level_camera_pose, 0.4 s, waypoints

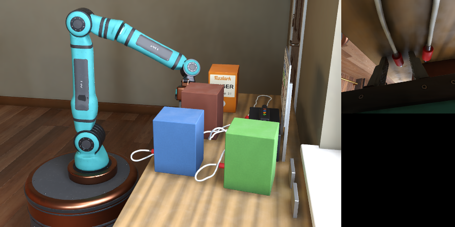R 58 701 1729, -11 87 -48, 97 0 -23, 42. Base. Camera 717, -1 37 93, 100 2 0
R514675682489587452597500477042 B500500500

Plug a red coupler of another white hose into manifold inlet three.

R514675682489587452597500477001
